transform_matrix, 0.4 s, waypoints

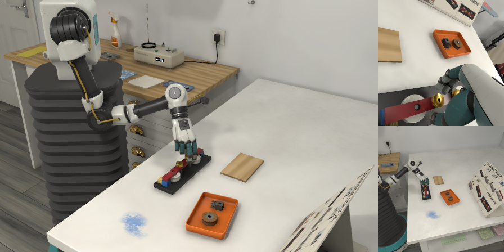R 417 -337 61, 0 0 -100, 25 -97 -1, 39, tips 15 20 124, 24 73 125, 6 73 125, -10 40 65, -21 39 59. Base. Camera 364 -1542 825, 4 88 -47, 100 -4 1
matrix: 0.969 0.248 -0.004 0.417 0.248 -0.969 0.005 -0.337 -0.003 -0.005 -1.000 0.061; gripper: 0.039; thumb: 0.015 0.020 0.124; index: 0.024 0.073 0.125; middle: 0.006 0.073 0.125; ring: -0.010 0.040 0.065; little: -0.021 0.039 0.059
base: 0.000 0.000 0.000

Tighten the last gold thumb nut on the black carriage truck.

matrix: 0.670 0.742 0.000 0.417 0.742 -0.670 0.001 -0.337 0.001 -0.001 -1.000 0.062; thumb: 0.015 0.019 0.124; middle: 0.007 0.073 0.125; ring: -0.010 0.040 0.066
base: 0.000 0.000 0.001
